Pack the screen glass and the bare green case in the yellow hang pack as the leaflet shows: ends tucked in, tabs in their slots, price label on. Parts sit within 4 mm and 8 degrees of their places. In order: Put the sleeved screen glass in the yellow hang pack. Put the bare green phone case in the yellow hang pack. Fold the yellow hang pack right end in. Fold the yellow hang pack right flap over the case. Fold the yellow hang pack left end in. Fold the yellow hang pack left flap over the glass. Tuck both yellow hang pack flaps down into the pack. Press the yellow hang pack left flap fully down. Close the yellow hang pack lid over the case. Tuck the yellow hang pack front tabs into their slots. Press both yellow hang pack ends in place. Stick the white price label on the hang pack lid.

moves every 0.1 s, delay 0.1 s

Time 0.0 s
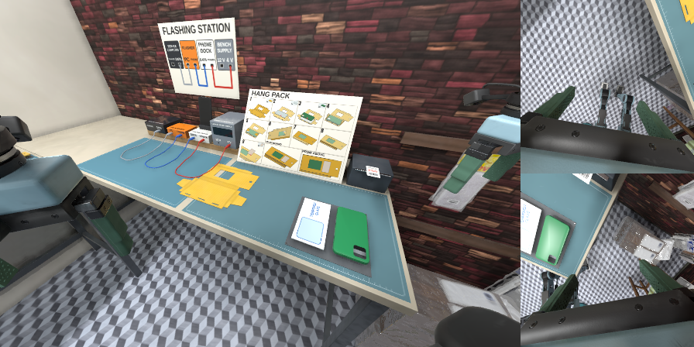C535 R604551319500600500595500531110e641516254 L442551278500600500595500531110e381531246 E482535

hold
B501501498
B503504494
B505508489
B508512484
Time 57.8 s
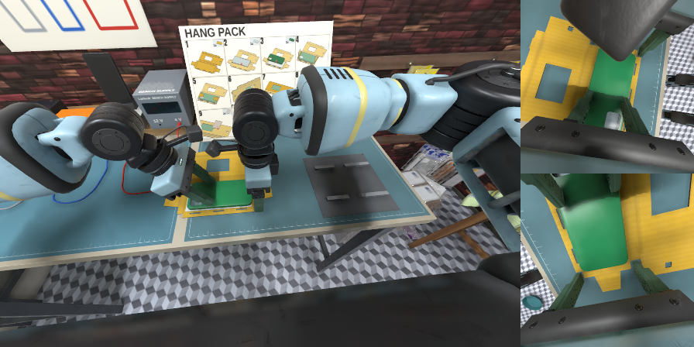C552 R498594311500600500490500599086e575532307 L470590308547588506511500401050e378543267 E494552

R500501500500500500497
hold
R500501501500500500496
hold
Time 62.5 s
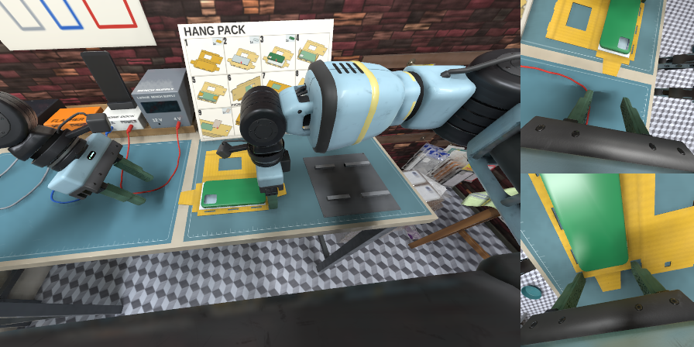C552 R507592311513599501490500599082e576528307 L436581304547588505511500401050e362540242 E494552

R499499500502500484500
R499499501501500484500
R500500500501500484500
R499499500502500484500
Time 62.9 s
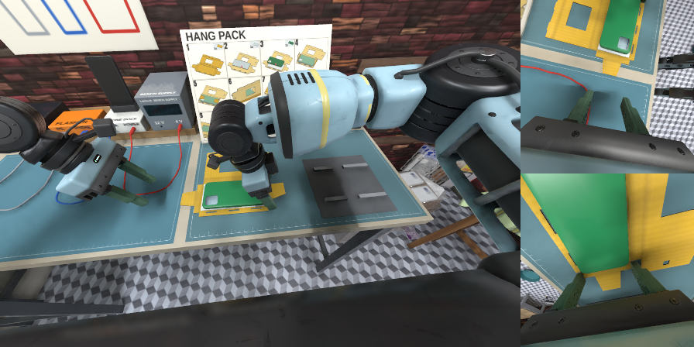C552 R507595312537593503490500600082e562528308 L436584305547588505511500401050e362541242 E494552

R498499499501500484500
R498499499501500484500
R498499500501499485500
R499499500501499486500
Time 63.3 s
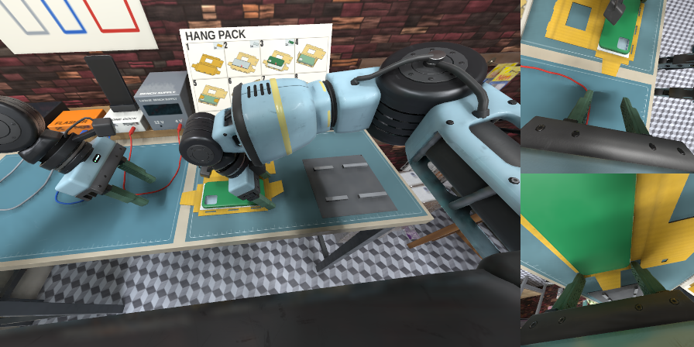C552 R506594312558581505491500600082e548528306 L436583305547588505511500401050e362540242 E494552

R499499500501500488500
R499499500501500489500
R500500500501500492500
R500500500500500495500
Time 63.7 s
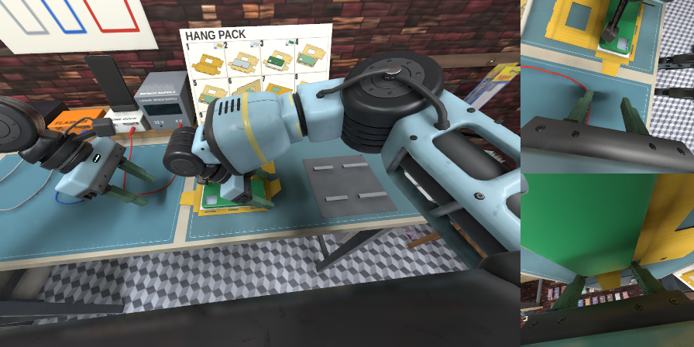C552 R506593312573568507490500600082e538530304 L436583304547588505511500401050e362540242 E494552

R500500500500500497500
hold
hold
R500501500500500500514
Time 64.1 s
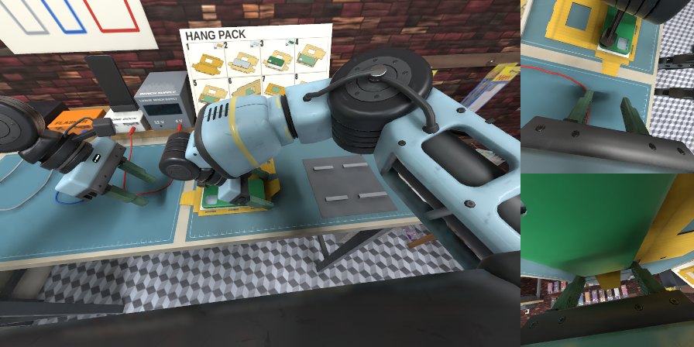C552 R506593312576564507490500600082e535529302 L436583305547588505511500401050e362540242 E494552

R500501500500500500507
hold
hold
hold
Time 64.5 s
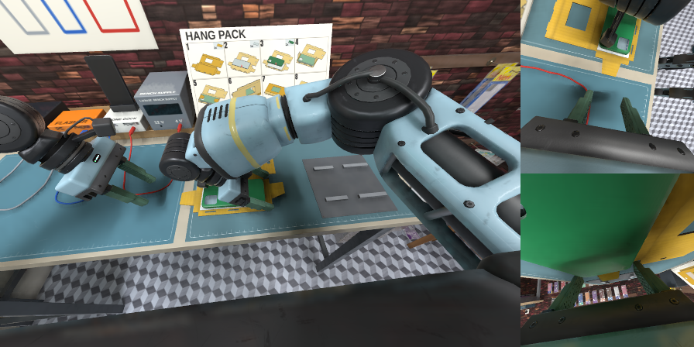C552 R506593312576564507490500600089e535529302 L436583304547588505511500401050e362540242 E494552

hold
R502499500499500504500
R505499501499500509500
R507499501499500513500
R508499501499500515500
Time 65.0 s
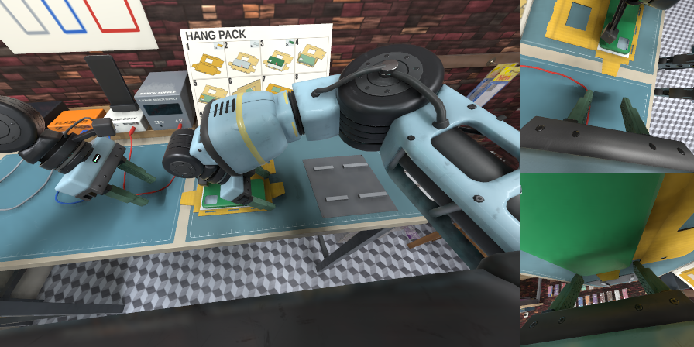C552 R507593312572569507490500600089e539528304 L436583305547588505511500401050e362540242 E494552

R508499501499501516500e526466499
R508500501498501516500
R509500501498500516500
R510502501498500517500
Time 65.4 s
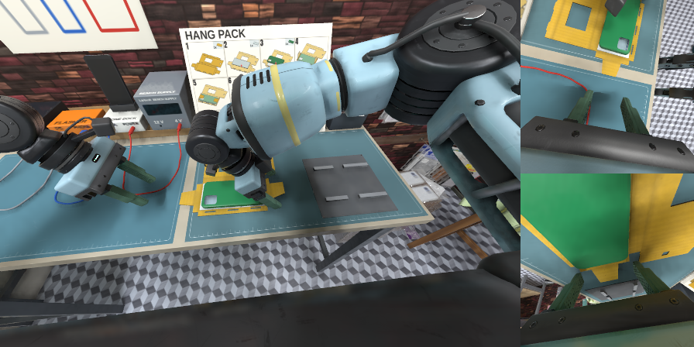C552 R510592312554584505491500600089e552517305 L436583304547588505511500401050e362540242 E494552

R510501501499500517500
R510501500499500517500e542499499
R510501500498500517500
R510501500498500516500
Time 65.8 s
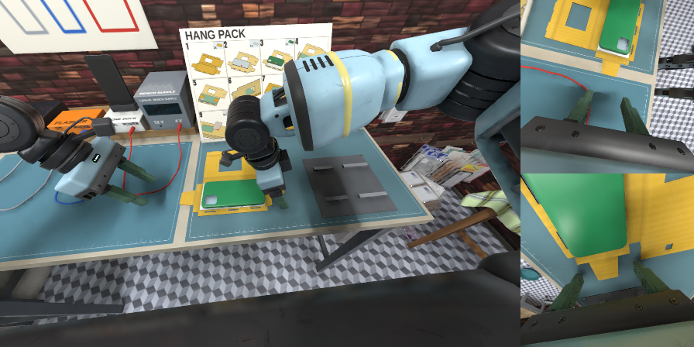C552 R514594313531595503491499600089e570518305 L436584305547588505511500401050e362540242 E494552

R510502501498500514500
R508500501499500513500
R506500501499500510500
R505500500499500506500
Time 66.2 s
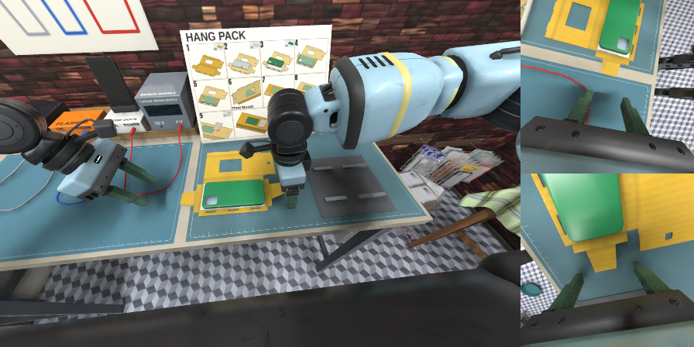C552 R518594313509600501490500600089e587521303 L436584305547588505511500401050e362541242 E494552

R502500500500500503500
hold
hold
R500500500499501503460 L506501501500500502538
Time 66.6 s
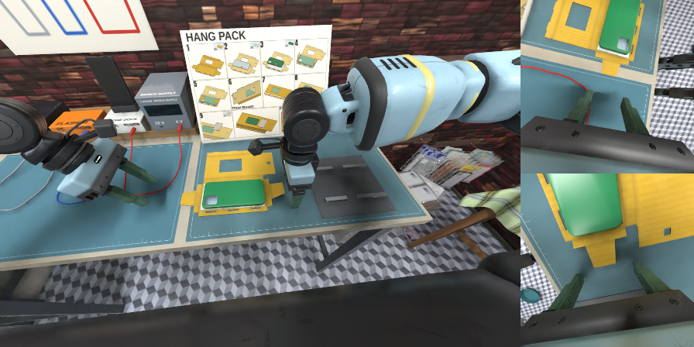C552 R520594313503600501490500600089e592522302 L436584305547588505511500401050e362541242 E494552

R500501500499500507460 L513502503500501504500
R500501500499500511460 L521503504500501507500
R500501500499500514460 L526504503499500509500
R500501500499500515460 L528504503499500509500
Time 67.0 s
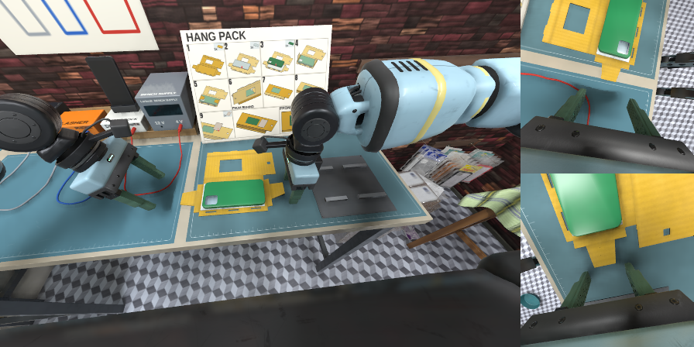C552 R519595313494600500491500600055e597524300 L441585306542591505510501401081e365540248 E494552

R500500500499500515469 L528504504499501509500
R500500500499500514500 L528503504499501509500
R500500500499500514500 L527503503499501509500
R500500500498500515500e522510486 L527504503500500510500e528491532
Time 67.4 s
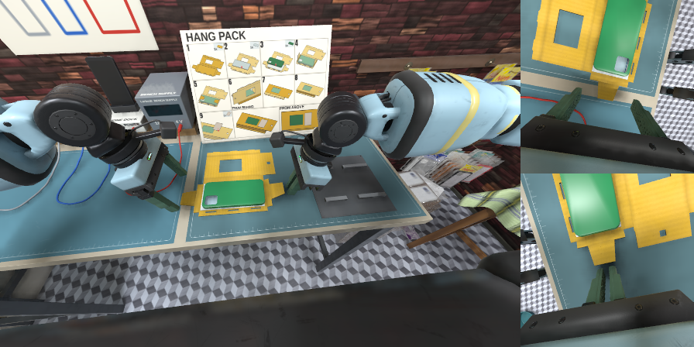C552 R519595313472596498491499600009e608530296 L453587307529596503509500400088e374539263 E494552

R500499500498500515500 L528504503500500510500
R500499500499500514500 L528504503499500511500
R499498501499500514500 L528503504499500510500
R500500501499500513500 L524506503499500509500
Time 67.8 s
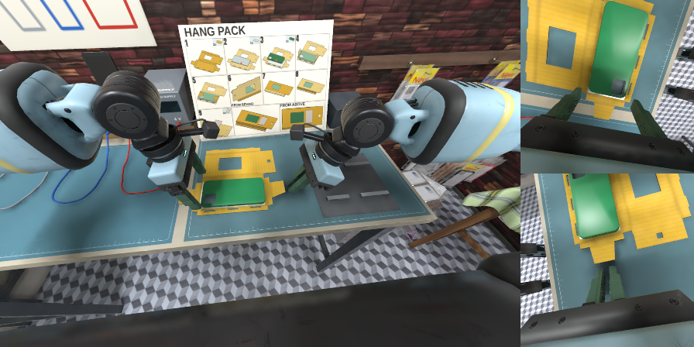C552 R519592313452588496491500600009e617533289 L466586308514599502509501400088e388533276 E494552

R500499500499500511500 L519506502499500508500
R500499499499500509500 L514506501499500506500
R500499500499500506500 L509507500500500503500
R500500500500500503500 L504505500
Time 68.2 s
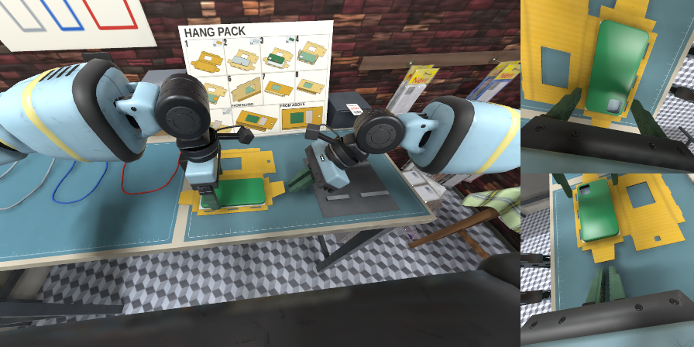C552 R519592313438578494491500600009e623538284 L474588309502600500509500400088e400532284 E494552

R500500500500500501500 L501502500500500501500
hold
hold
L500501499
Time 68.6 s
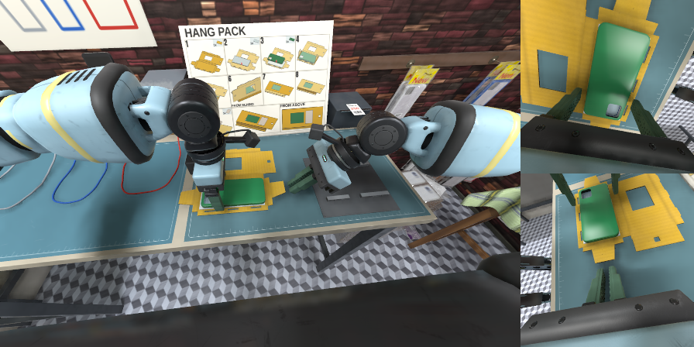C552 R519591313436576494491500600009e624539283 L475590309500600500509500400088e402532285 E494552

L500503498
L500505498
L500506499
L500507499
